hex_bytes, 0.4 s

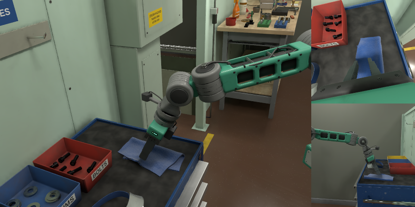R -61 563 720, -41 90 16, 37 1 93, 35. Camera 1564, -3 48 88, 100 6 0

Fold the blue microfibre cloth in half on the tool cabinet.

8C072A8148018007FFAD5
